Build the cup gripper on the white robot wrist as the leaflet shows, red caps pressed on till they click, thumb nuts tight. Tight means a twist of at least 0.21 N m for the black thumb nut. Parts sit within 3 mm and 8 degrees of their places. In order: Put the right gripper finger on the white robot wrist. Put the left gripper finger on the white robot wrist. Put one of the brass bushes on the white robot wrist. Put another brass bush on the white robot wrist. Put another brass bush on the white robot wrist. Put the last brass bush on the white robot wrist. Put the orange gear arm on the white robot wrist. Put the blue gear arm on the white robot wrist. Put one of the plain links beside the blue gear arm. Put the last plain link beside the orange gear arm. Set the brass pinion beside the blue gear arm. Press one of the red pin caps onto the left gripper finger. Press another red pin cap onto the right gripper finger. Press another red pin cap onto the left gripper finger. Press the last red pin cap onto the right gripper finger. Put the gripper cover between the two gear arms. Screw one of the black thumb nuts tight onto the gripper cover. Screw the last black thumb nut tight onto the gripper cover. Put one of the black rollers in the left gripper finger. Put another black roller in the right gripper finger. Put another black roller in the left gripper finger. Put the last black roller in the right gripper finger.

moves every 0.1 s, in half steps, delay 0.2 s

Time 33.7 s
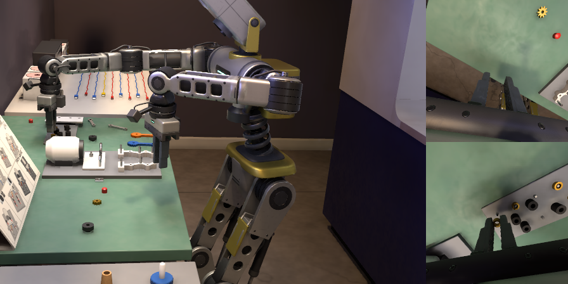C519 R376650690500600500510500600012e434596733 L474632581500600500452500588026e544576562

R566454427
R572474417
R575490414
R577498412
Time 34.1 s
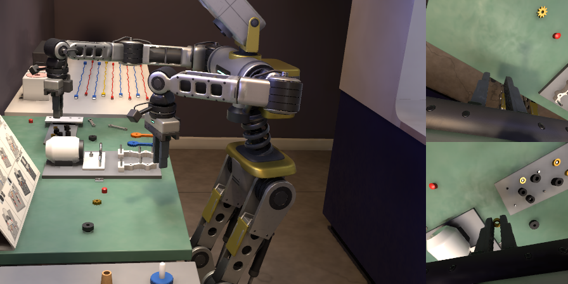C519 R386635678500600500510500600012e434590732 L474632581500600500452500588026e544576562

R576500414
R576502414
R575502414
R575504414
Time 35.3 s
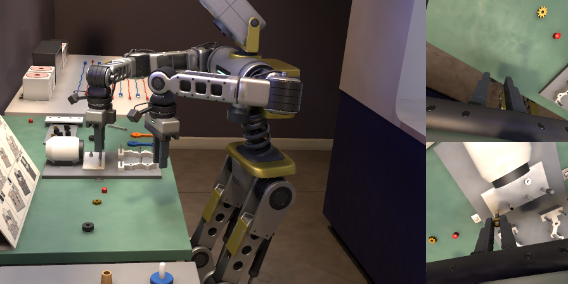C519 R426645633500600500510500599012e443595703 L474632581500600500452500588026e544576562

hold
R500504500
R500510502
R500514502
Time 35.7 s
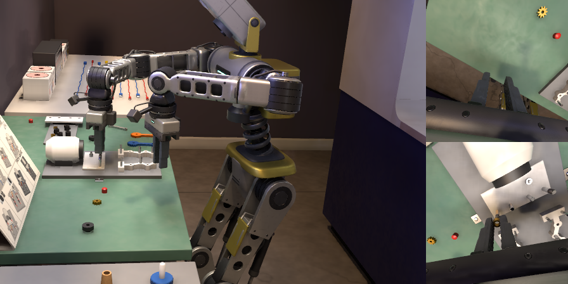C519 R426645633500600500510500599012e443595703 L474632581500600500452500588026e544576562

R500514500
R500510500
R500508500
R500506500
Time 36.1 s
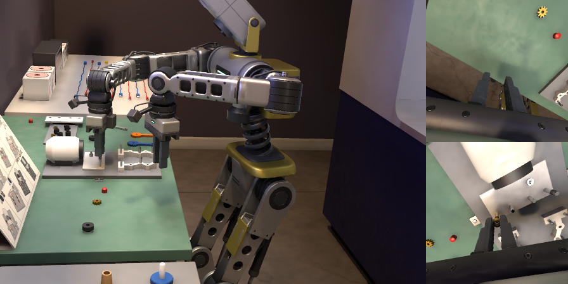C519 R426648633500600500510500599012e443596703 L474632581500600500452500588026e544576562

hold
hold
hold
R500510500
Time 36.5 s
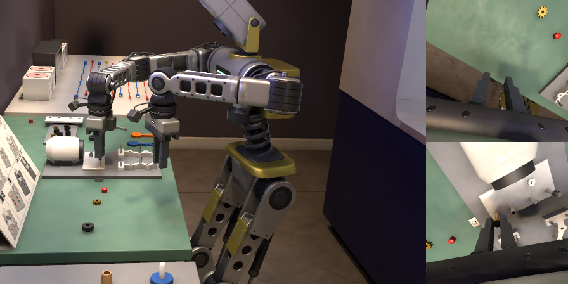C519 R426649633500600500510500599012e443597703 L474632581500600500452500588026e544576562

R500522500
R500526500
R500524500
R500522500
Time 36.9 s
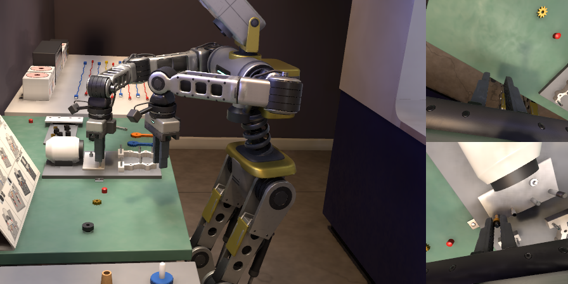C519 R426653633500600500510500599012e443598703 L474632581500600500452500588026e544576562

R500518500
R500510500
hold
hold
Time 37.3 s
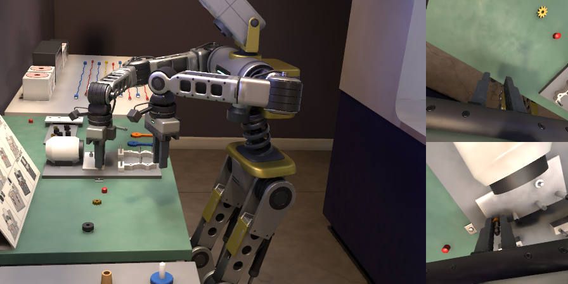C519 R426657633500600500510500599012e443601703 L474632581500600500452500588026e544576562

R500500500500500500515
R500500500500500500510
hold
hold
R500492500
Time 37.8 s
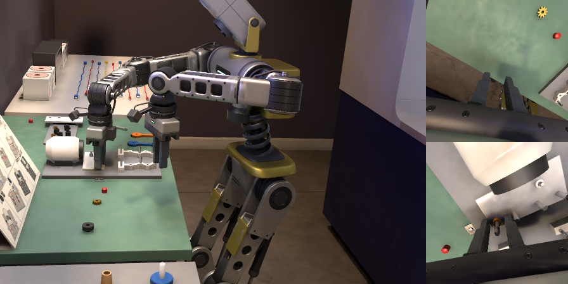C519 R426657633500600500510500600022e443601703 L474632581500600500452500588026e544576562

R500476500
R500462500
R500456500
R497448506500504500500
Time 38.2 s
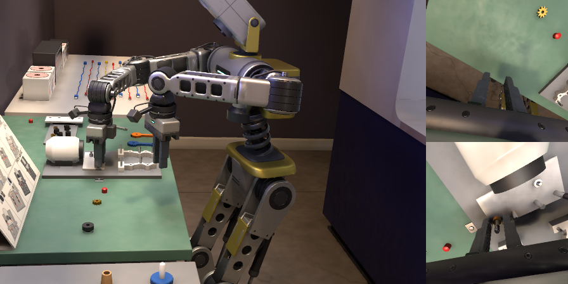C519 R426654633500600500510500599022e443599703 L474632581500600500452500588026e544576562

R490440512500512500500
R474440532500520500500
R455448559500524500500
R439464580500526500500
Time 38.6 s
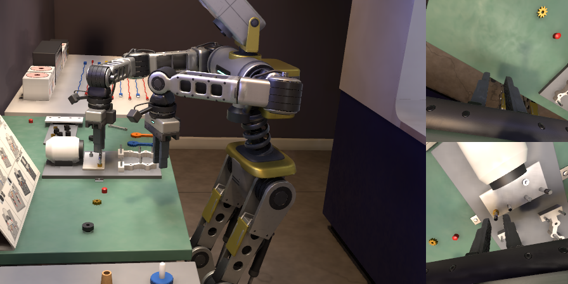C519 R425643634500600500514500599022e442594704 L474632581500600500452500588026e544576562

R431480589500528500500
R429492591500530498500
R429498591500530498500
R428500593502528500500
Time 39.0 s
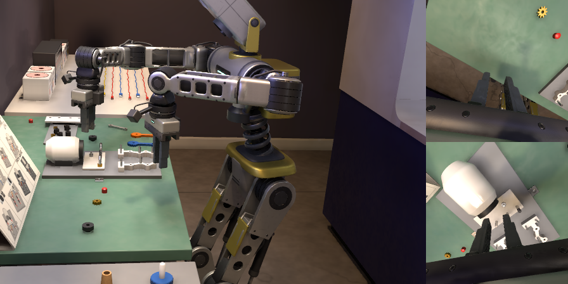C519 R412634650499600500534501594022e436590718 L474632581500600500452500588026e544576562

R428500593502528500500
R428500593500528500500
R428500593500528500500
R429506591500530500500
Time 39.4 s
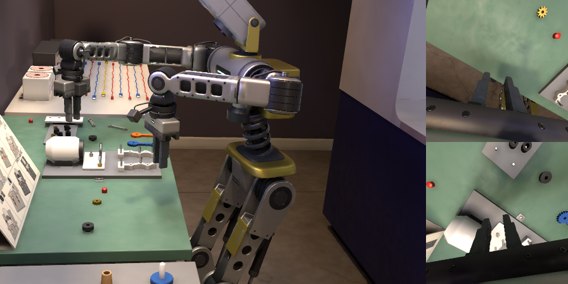C519 R396634671500600500554500584022e434590732 L474632581500600500452500588026e544576562

R431518589500530500500
R441540577502528500500
R457566555502526502500
R474574532500520502500
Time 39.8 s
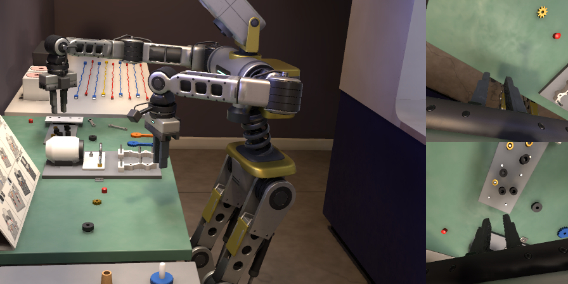C519 R380636691501600499572500570022e433590739 L474632581500600500452500588026e544576562

R487564516500514500500
R495544505502508500500
hold
hold
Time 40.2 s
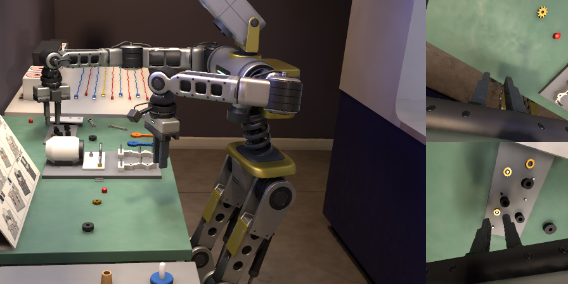C519 R374650700501600500582500557022e433596740 L474632581500600500452500588026e544576562

hold
R500500500
R500500500500500500496
hold
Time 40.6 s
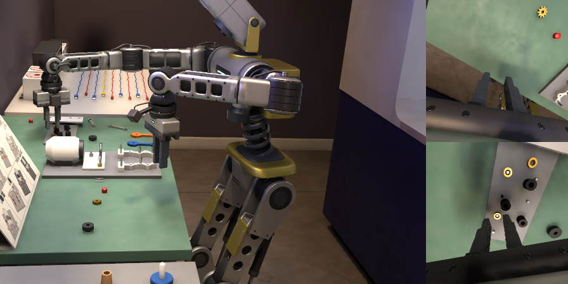C519 R374653700500600500583500556022e434597740 L474632581500600500452500588026e544576562

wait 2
R500504500
R502512498
R502520498
R500526500
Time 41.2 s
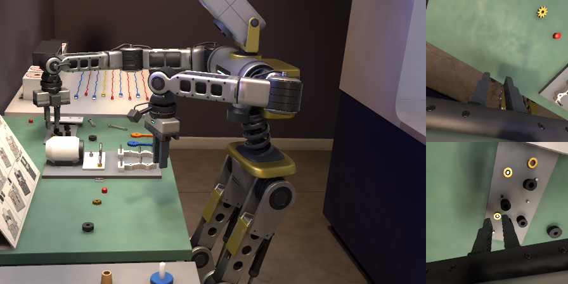C519 R373653700500600500583500556018e434597740 L474632581500600500452500588026e544576562

R500526500
R500522500
R500514500
hold
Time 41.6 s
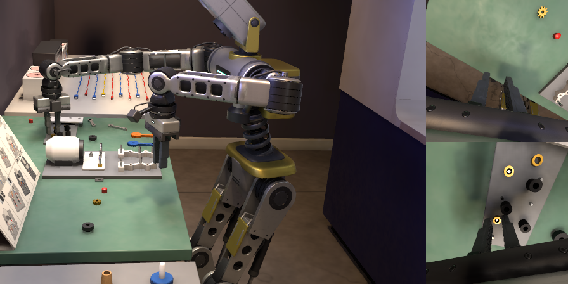C519 R374658700500600500583500556018e434600739 L474632581500600500452500588026e544576562

hold
hold
R500500500498500500482
hold
hold
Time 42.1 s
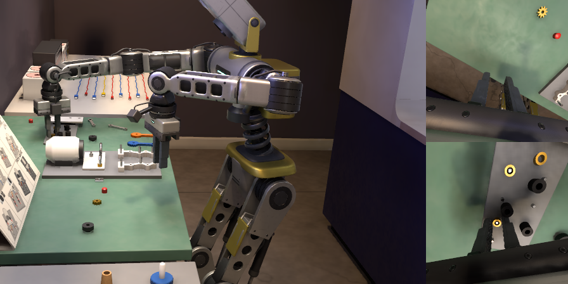C519 R374660700500600501583500556018e434600739 L474632581500600500452500588026e544576562

hold
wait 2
R500488500
R500470500
R500450500
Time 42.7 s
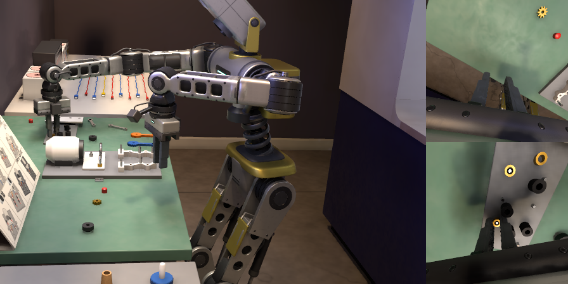C519 R374660700500600500583500556012e434601740 L474632581500600500452500588026e544576562

R502438498
R513428486
R528422467
R546432445
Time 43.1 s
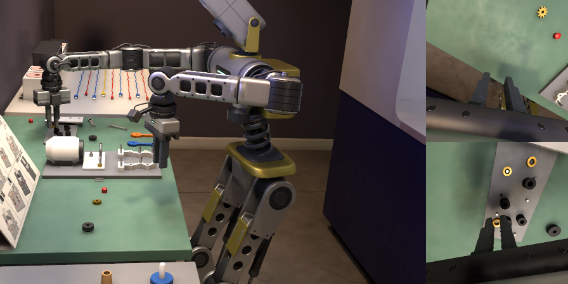C519 R374650700500600500583500556012e433596741 L474632581500600500452500588026e544576562

R561454430
R570474419e499502482
R572488416500500500500
R573498414
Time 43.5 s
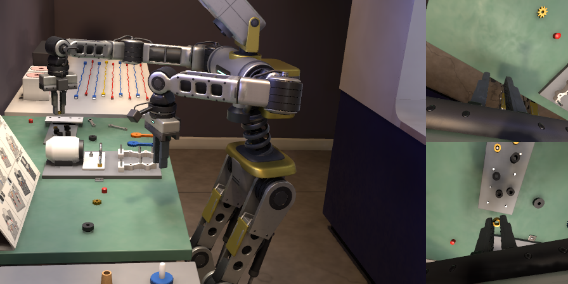C519 R384636689500600500583500556012e433590740 L474632581500600500452500588026e544576562

R573500414
R574502416
R574502416
R573504414
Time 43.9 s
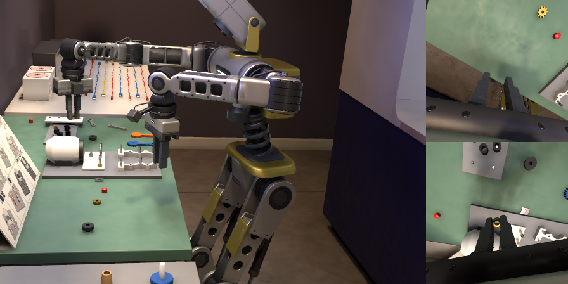C519 R400634669500600500583500556012e434591732 L474632581500600500452500588026e544576562

R572510416
R565526424
R551548440
R533560461
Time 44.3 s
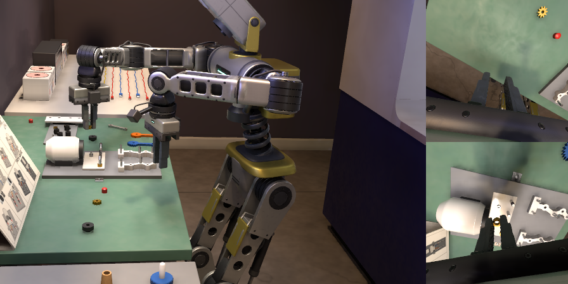C519 R417635651500600500583500556012e436592719 L474632581500600500452500588026e544576562

R516558480
R505540493
hold
R500502500
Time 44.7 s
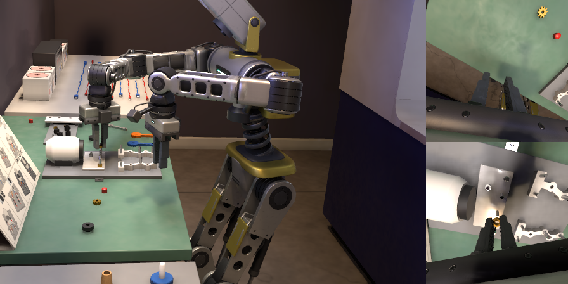C519 R425647641500600500583500556012e439598712 L474632581500600500452500588026e544576562

hold
hold
R500504500
R500510500
R500514500
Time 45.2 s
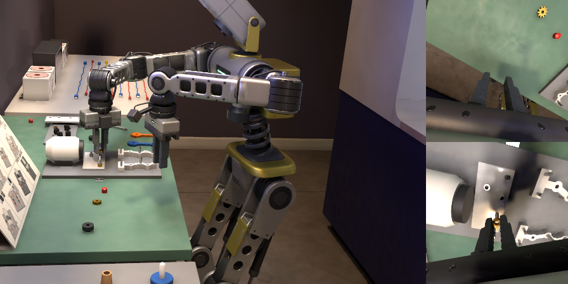C519 R425649641500600500583500556012e439599712 L474632581500600500452500588026e544576562

R500514500
R500518500
R500524500
R500526500
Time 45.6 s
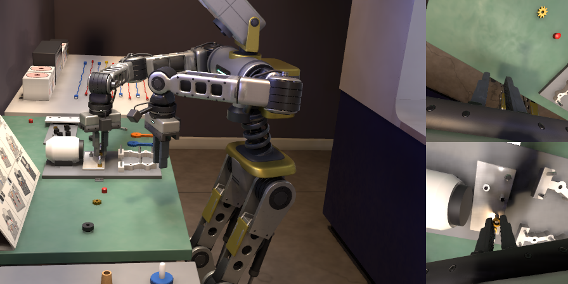C519 R425652641500600500583500556012e439600712 L474632581500600500452500588026e544576562

R500520500
R500512500
hold
hold
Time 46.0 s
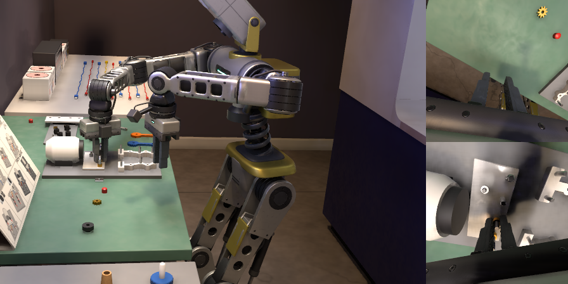C519 R425657641500600500583500556012e439602712 L474632581500600500452500588026e544576562

R500502500500500500515
R500502500500500500508
hold
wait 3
R500498500
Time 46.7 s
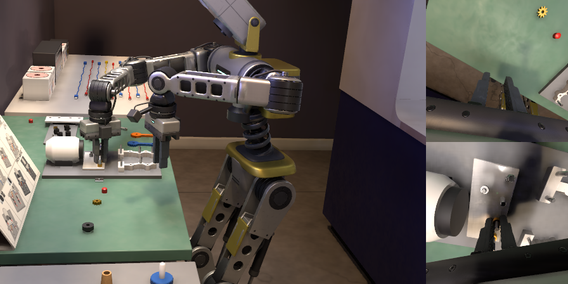C519 R425657641500600500583500556016e439602712 L474632581500600500452500588026e544576562

R500476500
R500448502
R494428511500494500500
R484420523500486500500
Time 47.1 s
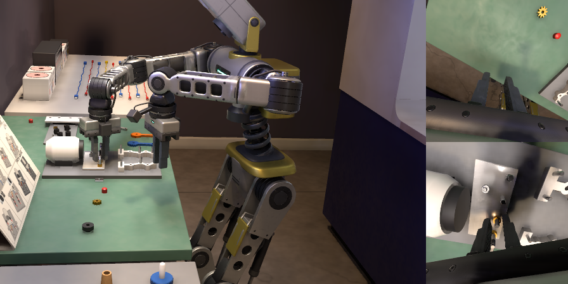C519 R425653641500600500583500556020e439601712 L474632581500600500452500588026e544576562

R465430549500482500500
R450446574500480500500
R439466589500480500500
R436484594502480498500
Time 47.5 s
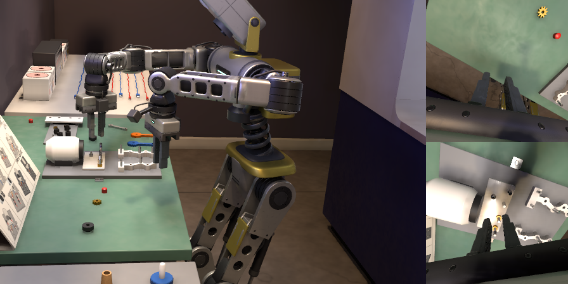C519 R419637649500600500576501565020e437593717 L474632581500600500452500588026e544576562

R436496594502480498500
R436500594500480500500
R436500596500480500500
R434500596500480500500
